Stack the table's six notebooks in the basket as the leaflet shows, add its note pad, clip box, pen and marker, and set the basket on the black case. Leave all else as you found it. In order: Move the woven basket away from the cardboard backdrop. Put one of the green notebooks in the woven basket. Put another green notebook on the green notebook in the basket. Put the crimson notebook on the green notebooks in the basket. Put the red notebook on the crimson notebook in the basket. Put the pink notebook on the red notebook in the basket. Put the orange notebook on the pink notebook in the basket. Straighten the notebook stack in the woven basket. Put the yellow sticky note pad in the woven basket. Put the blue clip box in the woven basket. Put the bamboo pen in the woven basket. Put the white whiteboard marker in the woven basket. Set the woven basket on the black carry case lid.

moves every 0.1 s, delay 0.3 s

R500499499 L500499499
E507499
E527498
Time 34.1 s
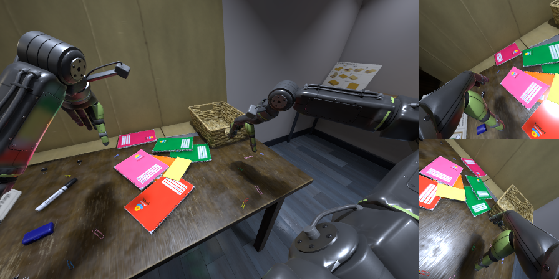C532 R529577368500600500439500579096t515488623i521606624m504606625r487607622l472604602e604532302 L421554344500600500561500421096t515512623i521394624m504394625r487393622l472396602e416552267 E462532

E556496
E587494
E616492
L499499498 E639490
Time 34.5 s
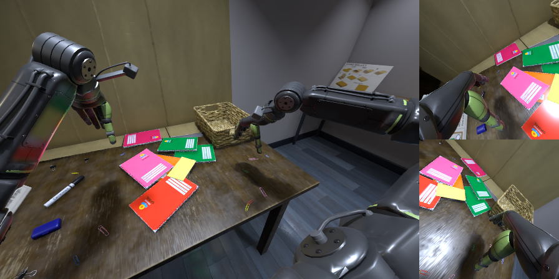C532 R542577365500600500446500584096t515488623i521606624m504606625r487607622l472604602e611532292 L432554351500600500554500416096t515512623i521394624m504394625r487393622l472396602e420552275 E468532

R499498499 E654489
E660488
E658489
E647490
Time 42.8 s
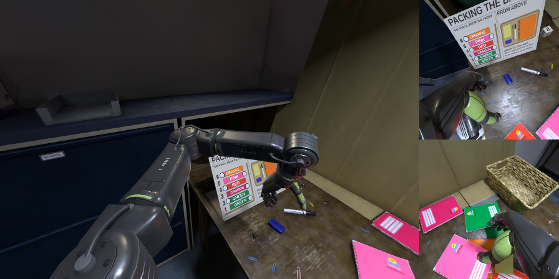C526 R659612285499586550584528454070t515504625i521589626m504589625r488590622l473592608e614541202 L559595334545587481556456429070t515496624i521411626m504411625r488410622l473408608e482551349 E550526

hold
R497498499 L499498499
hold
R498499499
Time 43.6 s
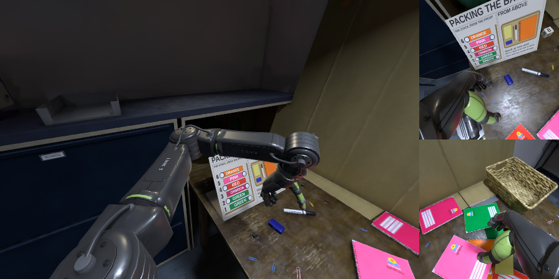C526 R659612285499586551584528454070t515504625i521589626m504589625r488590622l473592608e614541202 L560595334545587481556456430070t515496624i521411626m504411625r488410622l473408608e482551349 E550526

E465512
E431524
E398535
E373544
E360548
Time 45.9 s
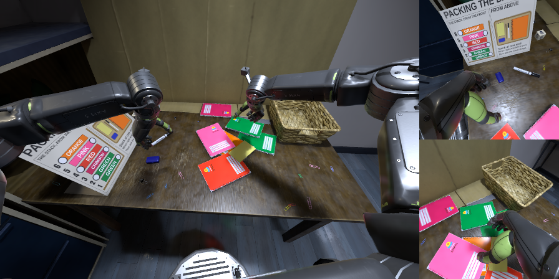C546 R537605390456586526584528547070t515504625i521589626m504589625r488590622l473592608e586532311 L461598353526588540592465516070t515496624i521411626m504411625r488410622l473408608e409547297 E492546

L521511515504496504500
L506502504
hold
L497499499
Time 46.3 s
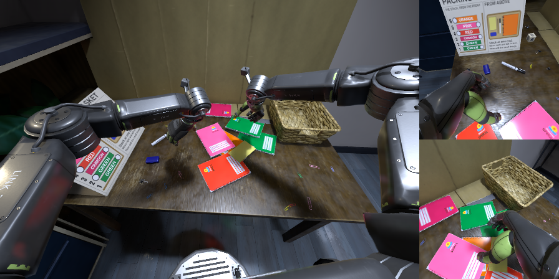C546 R537605389456586526584528547070t515504625i521589626m504589625r488590622l473592608e585532311 L476608365514587548594473522070t515496624i521411626m504411625r488410622l473408608e433552304 E492546

hold
hold
R501499500
L499499500
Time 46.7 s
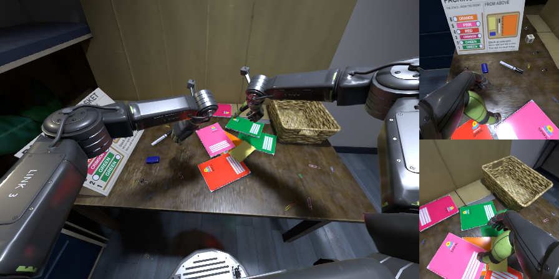C546 R537605390456586526584528547070t515504625i521589626m504589625r488590622l473592608e586532311 L476608365514586549593472523070t515496624i521411626m504411625r488410622l473408608e433552305 E492546

R500498499
hold
L499499498
hold
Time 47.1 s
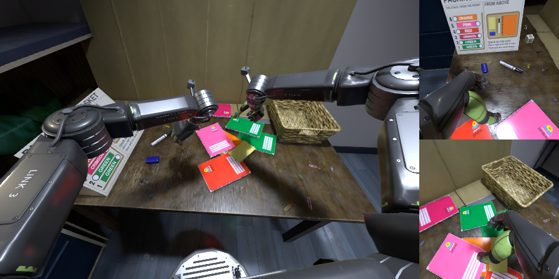C546 R537605390456586526584528547070t515504625i521589626m504589625r488590622l473592608e586532311 L476608366514586549593472523070t515496624i521411626m504411625r488410622l473408608e433552305 E492546

B502499498
B508495493
B516489486
B524483479
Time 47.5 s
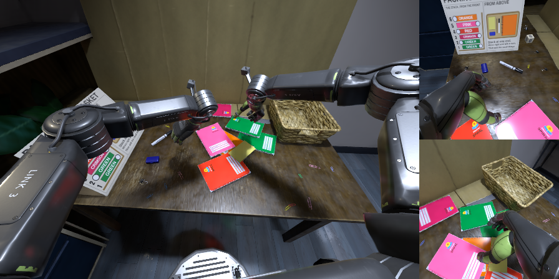C546 R537604390456586526584528547070t515504625i521589626m504589625r488590622l473592608e586532311 L476608365514586549593472523070t515496624i521411626m504411625r488410622l473408608e433552305 E492546

B532478472
R502501501 B538473465
B544469460
B548465456
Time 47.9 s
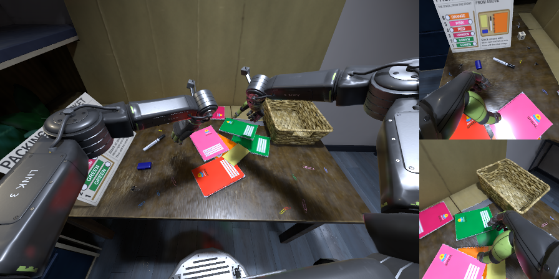C546 R538604391457586526584528547070t515504625i521589626m504589625r488590622l473592608e586533312 L476608366514586549593472522070t515496624i521411626m504411625r488410622l473408608e434552306 E492546

B551463454
B552462452
B553461451
B553462452
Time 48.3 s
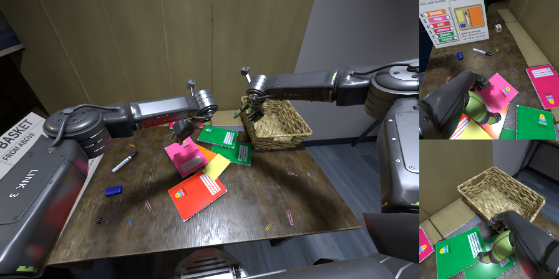C546 R537605390456586526584528547070t515504625i521589626m504589625r488590622l473592608e586532311 L476608366514586549593472523070t515496624i521411626m504411625r488410622l473408608e434552305 E492546

B551464454
B547466457
B542470462
B536474467
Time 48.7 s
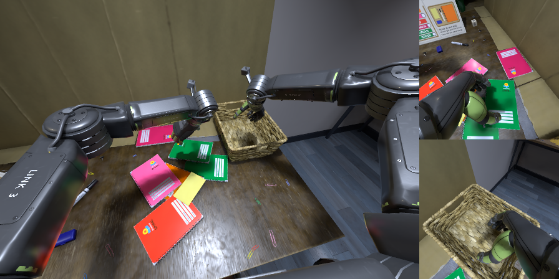C546 R537605390456586526584528547070t515504625i521589626m504589625r488590622l473592608e583532309 L476608365514586549593472523070t515496624i521411626m504411625r488410622l473408608e431552300 E492546

B529479473
B522485480
B514491487
B506496495
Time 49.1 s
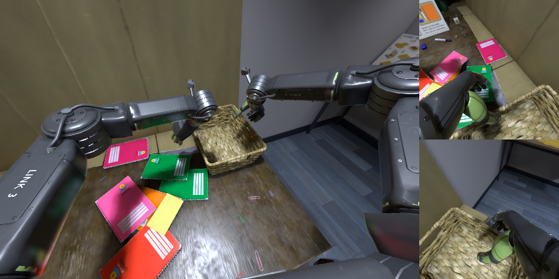C546 R537605389456586526584529547070t515504625i521589626m504589625r488590622l473592608e584532309 L476608365514586549593473523070t515496624i521411626m504411625r488410622l473408608e431552302 E492546

hold
hold
hold
hold
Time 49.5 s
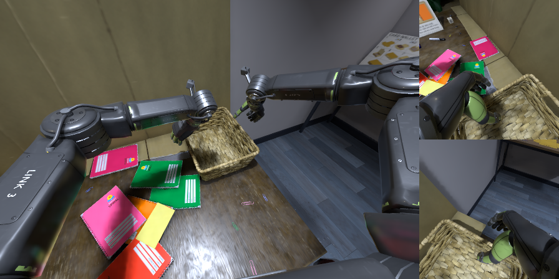C546 R537604389456586526584528547070t515504625i521589626m504589625r488590622l473592608e586532311 L476608365514586549593472523070t515496624i521411626m504411625r488410622l473408608e432552304 E492546

hold
hold
hold
hold
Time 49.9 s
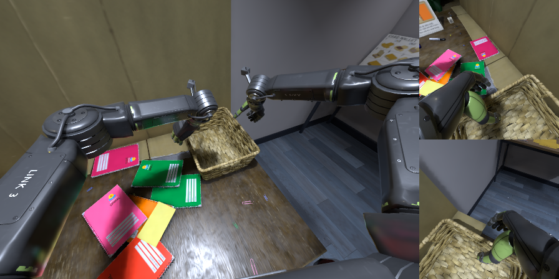C546 R537605390456586526584528547070t515504625i521589626m504589625r488590622l473592608e586532311 L476608365514586549593472523070t515496624i521411626m504411625r488410622l473408608e433552304 E492546

R497512499 L499510498
R496526499e498522507 L498523498
R496536498e497528508 L497532498500499500500
R497538498500499500500 L497533498
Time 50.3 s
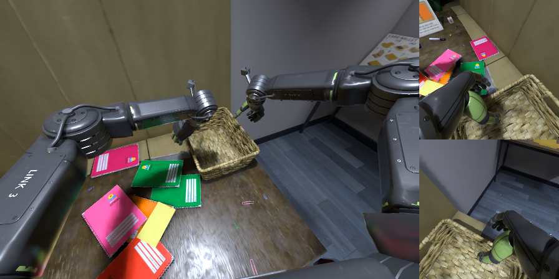C546 R537606390456586526584528547070t515504625i521589626m504589625r488590622l473592608e585533312 L476609365514586549593472523070t515496624i521411626m504411625r488410622l473408608e433553305 E492546

R496536498 L498530497
R497527498 L498523497
R497515498 L499513497
hold
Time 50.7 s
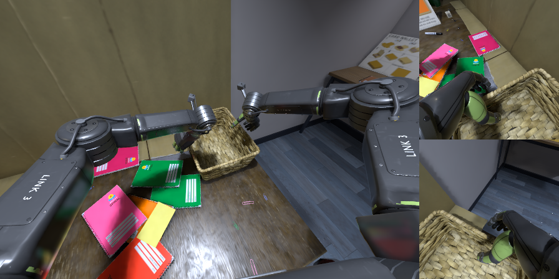C546 R535624390456586525583528548070t515504625i521589626m504589625r488590622l473592608e584543314 L475625365513586549593472523070t515496624i521411626m504411625r488410622l473408608e434561304 E492546

hold
hold
L499499499500499499500
hold
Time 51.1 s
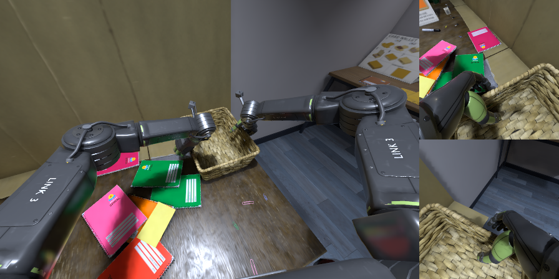C546 R535627390456586525583528548070t515504625i521589626m504589625r488590622l473592608e583546315 L475627364513586549593472523070t515496624i521411626m504411625r488410622l473408608e434563304 E492546

R499498499 L499499499500500500500
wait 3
Rt500504500i500496500m500495500r500495500l500493501 Lt500495500i500504500m500505500r500505500l500507501
R499498498
Rt500504500i500496500m500495500r500495500l500494500 L499498500i500504500m500505500r500505500l500506500
Rt500504500i500496500m500495500r500495500l500496500 Lt500496500i500504500m500505500r500505500l500504500
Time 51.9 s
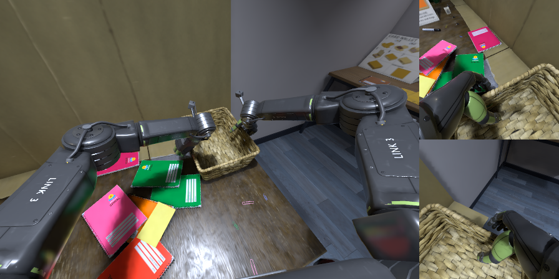C546 R535627390456586525583528548070t515505625i521589626m504589625r488590622l473591608e583546315 L475627364513586549593472524069t515495624i521411626m504411625r488410622l473409608e434563304 E492546

Ri500496500m500495500r500495500l500496500 Lt500496500i500505500m500505500r500505500l500504500
Rt500504500i500496500m500495500r500495500l500495500 Lt500496500m500505500r500505500l500505500
Rt500504500i500495500m500495500r500495500l500495500 Lt500496500i500505500m500505500r500505500l500505500
Rt500504500i500495500m500495500r500495500l500495500 Lt500496500i500505500m500505500r500505500l500505500
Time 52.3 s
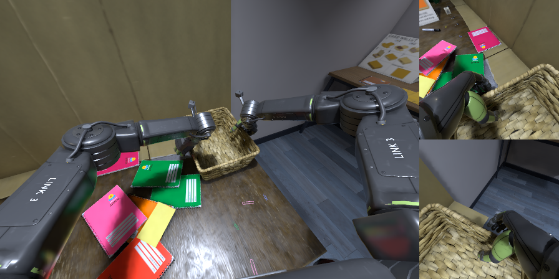C546 R535627389456586525583528548058t515510625i521584626m504582625r488583622l473582609e583546315 L475627365513586549593472524057t515490624i521417626m504418625r488417622l473418609e434562304 E492546

Rt500504500i500495500m500495500r500495500l500495500 Lt500496500i500505500m500505500r500505500l500505500
Rt500504500i500494500m500495500r500495500l500495500 Lt500496500i500505500m500505500r500505500l500505500
Rt500505500i500495500m500495500r500495500l500495500 Lt500496500i500506500m500505500r500505500l500505500
Rt500505500i500494500m500495500r500495500l500495500 Lt500495500i500506500m500505500r500505500l500505500
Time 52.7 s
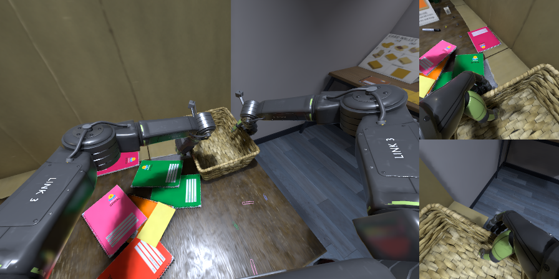C546 R535627389456586525583528548046t515515625i521577626m504575625r488576622l473575609e583546315 L475627365513586549593472524045t515484624i521424626m504425625r488424622l473425609e434562304 E492546

Rt500505500i500494500m500495500r500495500l500495500 Lt500495500i500506500m500505500r500505500l500505500
Rt500505500i500494500m500495500r500495500l500495500 Lt500495500i500506500m500505500r500505500l500505500
Rt500505500i500494500m500495500r500495500l500495500 Lt500495500i500506500m500505500r500505500l500505500
Rt500506500i500494500m500495500r500495500l500495500 Lt500495500i500506500m500505500r500505500l500505500
